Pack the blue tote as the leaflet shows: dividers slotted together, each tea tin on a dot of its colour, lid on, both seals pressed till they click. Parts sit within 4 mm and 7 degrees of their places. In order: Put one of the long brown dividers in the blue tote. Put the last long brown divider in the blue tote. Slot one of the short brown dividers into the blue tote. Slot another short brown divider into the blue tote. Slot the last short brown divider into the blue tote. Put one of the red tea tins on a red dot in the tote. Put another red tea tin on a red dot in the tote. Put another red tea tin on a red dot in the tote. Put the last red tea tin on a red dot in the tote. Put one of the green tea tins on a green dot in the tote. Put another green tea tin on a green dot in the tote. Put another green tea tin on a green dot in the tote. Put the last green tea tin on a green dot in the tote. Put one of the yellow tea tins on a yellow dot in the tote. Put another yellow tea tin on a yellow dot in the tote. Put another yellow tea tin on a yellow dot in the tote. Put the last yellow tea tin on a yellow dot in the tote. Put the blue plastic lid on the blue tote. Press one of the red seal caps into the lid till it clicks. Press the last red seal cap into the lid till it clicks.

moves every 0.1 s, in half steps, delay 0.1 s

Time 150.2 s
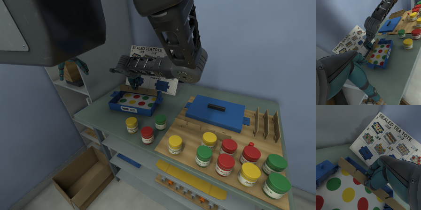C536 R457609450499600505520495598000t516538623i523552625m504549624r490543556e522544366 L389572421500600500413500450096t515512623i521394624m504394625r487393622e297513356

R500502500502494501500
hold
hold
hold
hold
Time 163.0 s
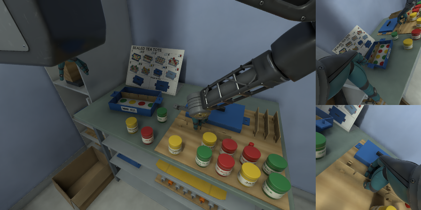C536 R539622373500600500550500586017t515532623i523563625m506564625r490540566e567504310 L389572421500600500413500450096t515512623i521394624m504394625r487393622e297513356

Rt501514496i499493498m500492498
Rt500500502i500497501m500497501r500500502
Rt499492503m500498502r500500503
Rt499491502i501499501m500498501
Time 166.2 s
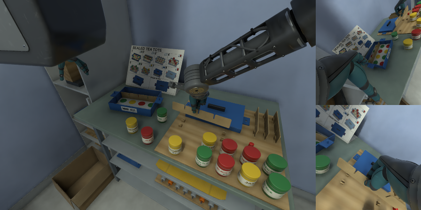C536 R531598378500600500548500588000t515538623i522550625m506550624r490543556e570491309 L389572421500600500413500450096t515512623i521394624m504394625r487393622e297513356

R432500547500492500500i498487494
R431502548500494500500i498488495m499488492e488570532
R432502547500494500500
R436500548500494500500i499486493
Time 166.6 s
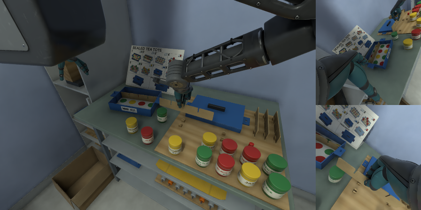C536 R517598389500600500544500590000t516538623i524550625m506550624r490543556e568506315 L389572421500600500413500450096t515512623i521394624m504394625r487393622e297513356

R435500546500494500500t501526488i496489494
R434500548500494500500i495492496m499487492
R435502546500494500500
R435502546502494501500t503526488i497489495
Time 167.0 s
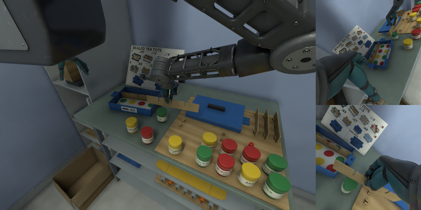C536 R503599398500600499540500592000t515538623i523551625m506551624r490543556e562520323 L389572421500600500413500450096t515512623i521394624m504394625r487393622e297513356

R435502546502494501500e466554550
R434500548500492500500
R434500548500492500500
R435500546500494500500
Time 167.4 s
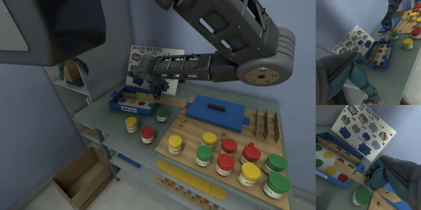C536 R489599409500600500535500594000t515538623i525550625m506551624r490543556e554532333 L389572421500600500413500450096t515512623i521394624m504394625r487393622e297513356

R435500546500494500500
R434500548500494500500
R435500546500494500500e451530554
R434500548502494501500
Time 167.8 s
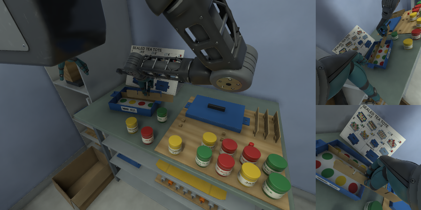C536 R474599418500600500531500595000t515538623i525550625m506551624r490543556e543540344 L389572421500600500413500450096t515512623i521394624m504394625r487393622e297513356

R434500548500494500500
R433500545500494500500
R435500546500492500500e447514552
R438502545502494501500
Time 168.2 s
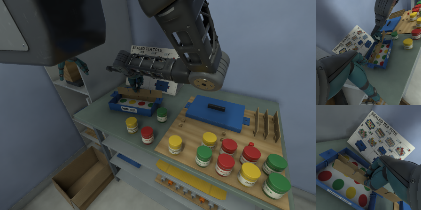C536 R460599428500600499526501597000t515538623i525550625m506551624r490543556e531545355 L389572421500600500413500450096t515512623i521394624m504394625r487393622e297513356

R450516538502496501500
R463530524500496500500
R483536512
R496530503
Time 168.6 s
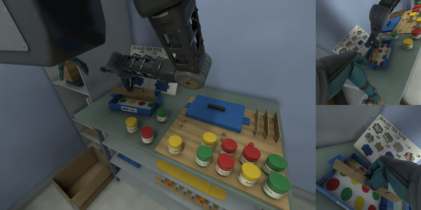C536 R452604435500600500523500597000t515538623i525550625m506551624r490543556e523547360 L389572421500600500413500450096t515512623i521394624m504394625r487393622e297513356

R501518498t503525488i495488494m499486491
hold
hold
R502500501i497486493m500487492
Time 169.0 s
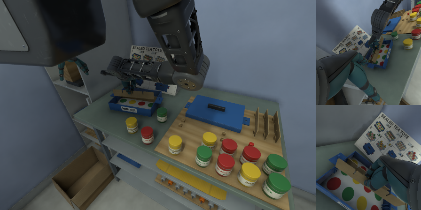C536 R452607434500600500523500597000t515539623i522551625m505550624r490543556e522547360 L389572421500600500413500450096t515512623i521394624m504394625r487393622e297513356

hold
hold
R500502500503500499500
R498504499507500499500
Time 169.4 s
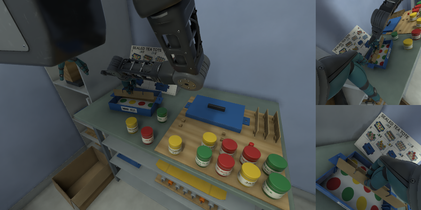C536 R452607435500600501523499597000t515539623i522551625m506550624r490543556e522547359 L389572421500600500413500450096t515512623i521394624m504394625r487393622e297513356

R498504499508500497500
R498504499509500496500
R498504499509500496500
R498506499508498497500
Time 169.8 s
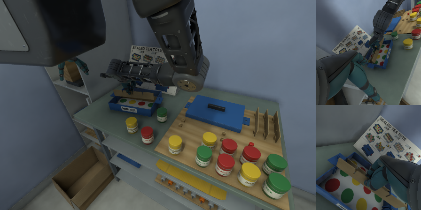C536 R452608435503600507523492597000t515539623i522551625m506550624r490543556e522548358 L389572421500600500413500450096t515512623i521394624m504394625r487393622e297513356

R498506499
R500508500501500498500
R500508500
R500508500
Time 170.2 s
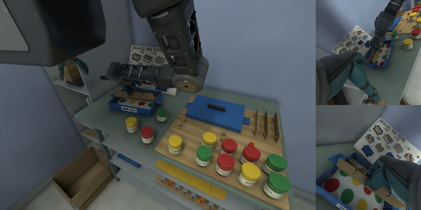C536 R452609435504600509522490597000t515539623i522551625m506550624r490543556e521549358 L389572421500600500413500450096t515512623i521394624m504394625r487393622e297513356

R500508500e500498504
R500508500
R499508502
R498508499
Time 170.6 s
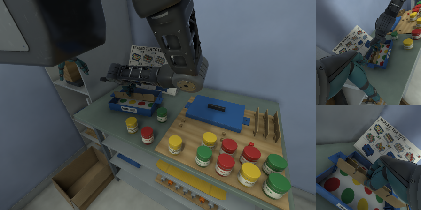C536 R452611435504600509522490597000t515539623i522551625m506550624r490543556e521549358 L389572421500600500413500450096t515512623i521394624m504394625r487393622e297513356

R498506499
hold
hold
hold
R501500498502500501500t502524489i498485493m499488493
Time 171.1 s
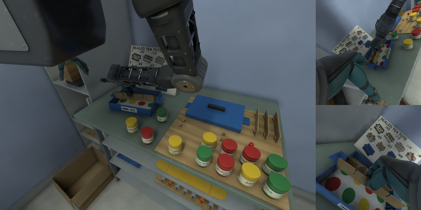C536 R452612435504600509522490597000t515539623i522551625m506550624r490543556e521549358 L389572421500600500413500450096t515512623i521394624m504394625r487393622e297513356

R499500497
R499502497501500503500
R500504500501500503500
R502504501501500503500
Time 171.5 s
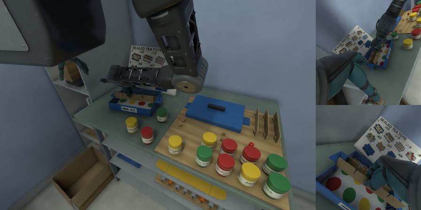C536 R452612434503599510523490597000t516538623i522551625m508550624r490543556e521549358 L389572421500600500413500450096t515512623i521394624m504394625r487393622e297513356

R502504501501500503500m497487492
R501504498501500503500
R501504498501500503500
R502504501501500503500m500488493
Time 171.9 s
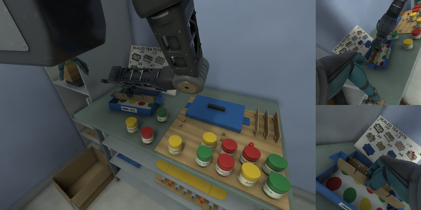C536 R452613434501599510523490597000t515539623i522551625m505550624r490543556e522549357 L389572421500600500413500450096t515512623i521394624m504394625r487393622e297513356

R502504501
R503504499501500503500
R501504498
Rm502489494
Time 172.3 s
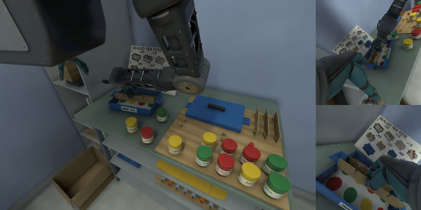C536 R452614434499599511523489597000t514539623i522551625m503550624r490543556e522549356 L389572421500600500413500450096t515512623i521394624m504394625r487393622e297513356

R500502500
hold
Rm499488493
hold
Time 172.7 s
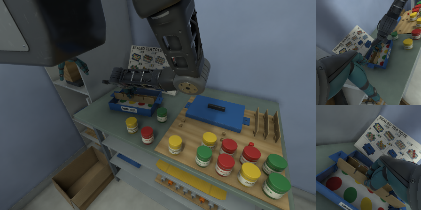C536 R452614434499599511523490597000t515539623i522551625m507550624r490543556e522549356 L389572421500600500413500450096t515512623i521394624m504394625r487393622e297513356

R500504500
R500510500t501524489m497487492
R500514500
R498514499
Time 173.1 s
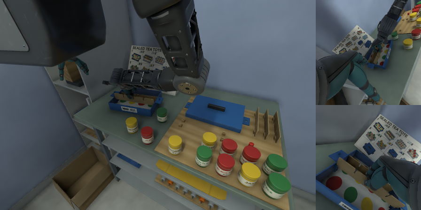C536 R452616434499599511523490597000t515539623i522551625m507550624r490543556e522550356 L389572421500600500413500450096t515512623i521394624m504394625r487393622e297513356

R500516500
R500516500
R500516500
R500516500
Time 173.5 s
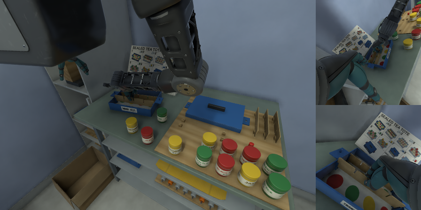C536 R452619434499599511523490597000t515539623i522551625m507550624r490543556e521550355 L389572421500600500413500450096t515512623i521394624m504394625r487393622e297513356

R500514500
R498512499e498498504
R498510499
R500506500
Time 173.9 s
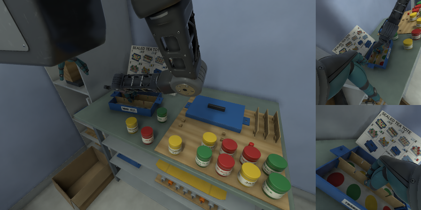C536 R452622434499599511523489597000t515539623i522551625m507550624r490543556e520550356 L389572421500600500413500450096t515512623i521394624m504394625r487393622e297513356

hold
R500502500
hold
hold
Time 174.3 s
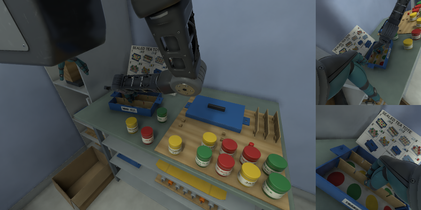C536 R452623434499599511523490597000t515538623i522551625m508550624r490543556e520550356 L389572421500600500413500450096t515512623i521394624m504394625r487393622e297513356

Rt501518493i498489495m498490494
Rt500506498i500496498m499496498
Rt500499500i500501500m500501500
Rt500497500i500503500m500503500
Rt500496500i499505500m500505500
Rt500488500i500514500m500516500r500498504
Rt500491501i501513501r500497506
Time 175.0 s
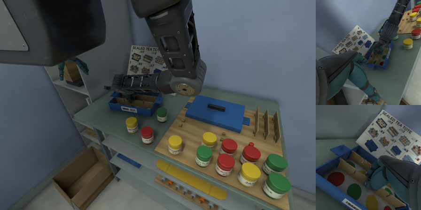C536 R452623434499599511523490597006t515534623i522555625m508554624r490543556e520550356 L389572421500600500413500450096t515512623i521394624m504394625r487393622e297513356

Rt500495501i502509501m500510501r500498507
Rm499502501r500499506
Ri501500500r500500504
Rr500500503
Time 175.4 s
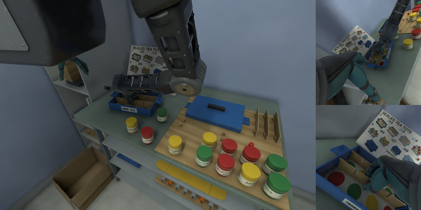C536 R452623434499599511523490597025t515527624i523567626m507567625r490541563e520550356 L389572421500600500413500450096t515512623i521394624m504394625r487393622e297513356

hold
hold
R500484500
R501468498
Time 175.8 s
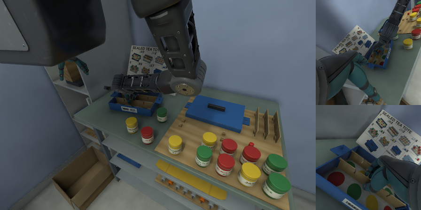C536 R452621434499599511523490597024t515527624i524566626m507566625r490541566e520550356 L389572421500600500413500450096t515512623i521394624m504394625r487393622e297513356

R500450500
R504440500501498498500
R527436495499494497500e544478502
R553440488498488495500
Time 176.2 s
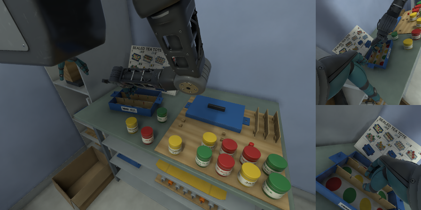C536 R454609434499599511521489597024t515527624i524566626m507566625r490541566e526548356 L388572421500600500413500450096t515512623i521394624m504394625r487393622e297513356

R579456485497480492500
R592472481497476492500e591448474
R597476479496476489500
R598478477496476489500
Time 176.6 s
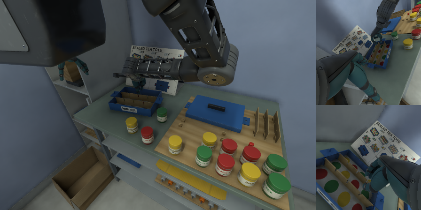C536 R473602430505599510505490599024t515527624i524566626m507566625r490541566e544537351 L389572421500600500413500450096t515512623i521394624m504394625r487393622e297513356

R597478476496476491500
R598480477496476491500e572424458
R597478479496476491500
R597478479496476489500
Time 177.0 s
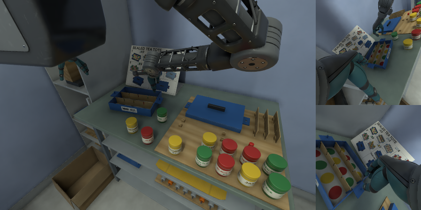C536 R494597425510599508486493599024t515527624i524566626m507566625r490541566e560522341 L389572421500600500413500450096t515512623i521394624m504394625r487393622e297513356

R598480477496474489500
R600480478496474491500
R601478481496476491500
R599480480497476492500
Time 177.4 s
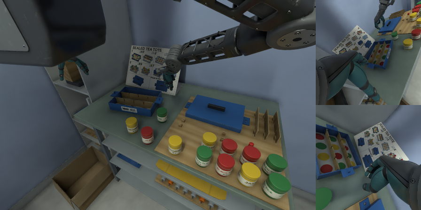C536 R515592420516598508467498594024t515527624i524566626m507566625r490541566e568506330 L389572421500600500413500450096t515512623i521394624m504394625r487393622e297513356

R597484475499478493500
R596484469500478491500
R595486462502480492500
R593488461503480495500
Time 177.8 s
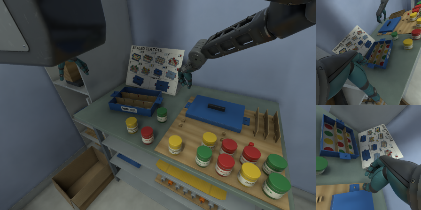C536 R536589414520597512452500588024t515527624i524566626m507566625r490541566e571493319 L389572421500600500413500450096t515512623i521394624m504394625r487393622e297513356

R580492464504484496500
R568490471504486496500
R560492474502488496500
R559494476502488496500
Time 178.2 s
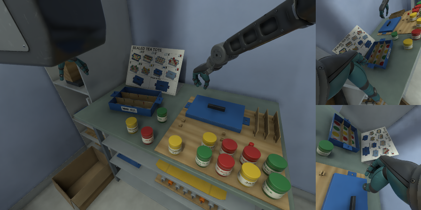C536 R552586408521596516443499582024t515527624i524566626m507566625r490541566e571486311 L389572421500600500413500450096t515512623i521394624m504394625r487393622e297513356

R559494476502488496500
R556494477504488497500
R560492474504486497500
R569492469503486495500
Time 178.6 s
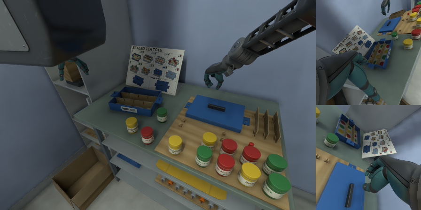C536 R565585402522595520436499577024t515527624i524566626m507566625r490541566e570482306 L389572421500600500413500450096t515512623i521394624m504394625r487393622e297513356

R576490468504484496500
R584490466504482496500
R590488462504482496500
R596486460505480494500
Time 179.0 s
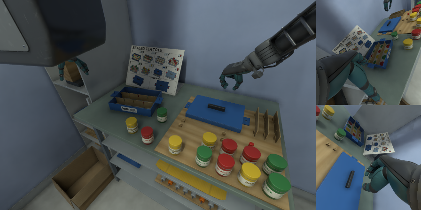C536 R582583395523594526427499568024t515527624i524566626m507566625r490541566e569480303 L389572421500600500413500450096t515512623i521394624m504394625r487393622e297513356

R596486459505480494500
R593486461505482494500
R586490462504482496500
R574492468503484495500
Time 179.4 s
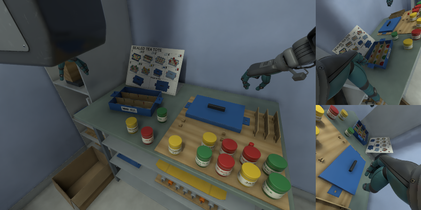C536 R600580388522592532419499559024t515527624i524566626m507566625r490541566e569481303 L389572421500600500413500450096t515512623i521394624m504394625r487393622e297513356

R563494473502488496500
R547496481502492496500
R534498486501494498500
R517498493501496498500
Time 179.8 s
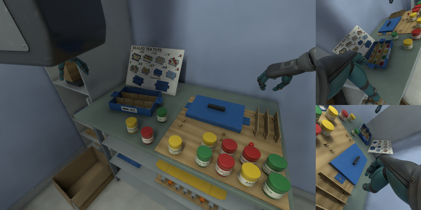C536 R613579382521591536414500551024t515527624i524566626m507566625r490541566e570484308 L389572421500600500413500450096t515512623i521394624m504394625r487393622e297513356

R506500496
hold
hold
hold
R500506500e500508500 L500506500e500506500
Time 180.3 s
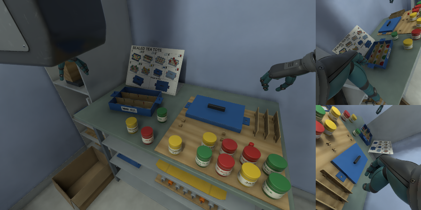C536 R614579382522591537414500550024t515527624i524566626m507566625r490541566e571484308 L389572421500600500413500450096t515512623i521394624m504394625r487393622e297513356

R500518500e500520500 L500518500e500518500
R499532502e500534500 L500534500e500534500
R500546500e501544503 L500546500e500542500
R500554500e501548507 L500554500e500546500
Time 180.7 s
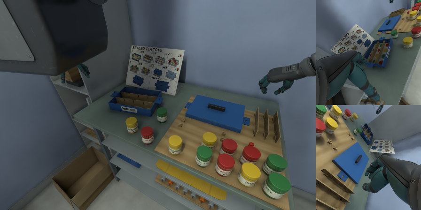C536 R614585382522591536414500550024t515527624i524566626m507566625r490541566e571490308 L389579421500600500413500450096t515512623i521394624m504394625r487393622e297519356

R500548500e500546504 L500548500e500544500
R500546500e501544503 L500546500e501544498
R500542500e500542500 L500542500e500542500
R500542500e500542500 L500540500e500542500
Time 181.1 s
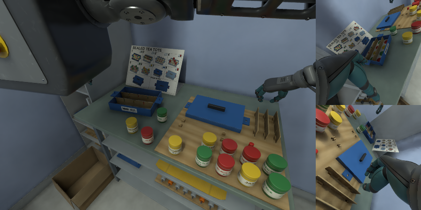C536 R614596382522591537414500550024t515527624i524566626m507566625r490541566e571500309 L389589421500600500413500450096t515512623i521394624m504394625r487393622e297529356

R500540500e499542497 L500538500e500542500
R500542500e500544500 L500544500e500544500
R500542500e500544500 L500544500e500544500
R500542500e500544500 L500542500e500542500
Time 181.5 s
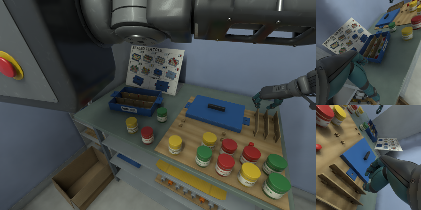C536 R614604382522591536414500550024t515527624i524566626m507566625r490541566e571507309 L389597421500600500413500450096t515512623i521394624m504394625r487393622e297536356

R500538500e499542497 L500538500e500542500
R500530500e499538493 L500530500e498540499
R501516498 L500516500
hold
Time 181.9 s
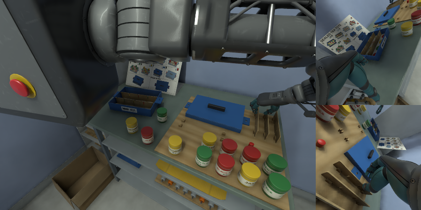C536 R614611382522591536414500550024t515527624i524566626m507566625r490541566e570517308 L389604421500600500413500450096t515512623i521394624m504394625r487393622e297546356

hold
R499502502
hold
hold
R500508500
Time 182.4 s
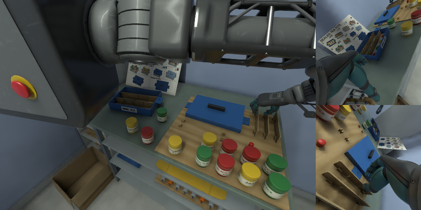C536 R614611382522591536414500550024t515527624i524566626m507566625r490541566e571516308 L389604421500600500413500450096t515512623i521394624m504394625r487393622e297545356

R497520501t500501500i500499500m500499500
R495522502t500504499i500497499
R497514501t500508498i500495499m499497499r500500498 L500500500
Rt499500500i500499500m500499500r500499500
